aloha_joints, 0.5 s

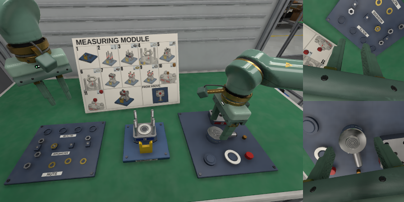R joints 112 50 -104 112 -116 99 -61, 472 -225 63, 0 0 -100, 100 4 0, 71. L joints 129 51 -105 106 -108 113 -129, 480 254 183, 1 0 -100, -57 82 -1, 30. Torso joints 260. Base. Camera 183 0 433, 75 0 -67, 0 -100 0
[2.260, 0.895, -1.826, 1.849, -1.891, 1.975, -2.256, 0.27, 1.959, 0.868, -1.813, 1.958, -2.016, 1.729, -1.073, 0.65, 0.260, 0.000, 0.000, 0.000]

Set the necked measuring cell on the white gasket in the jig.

[2.259, 0.894, -1.826, 1.848, -1.891, 1.975, -2.256, 0.27, 1.937, 0.871, -1.817, 1.962, -2.029, 1.707, -1.059, 0.67, 0.260, 0.000, 0.000, 0.000]
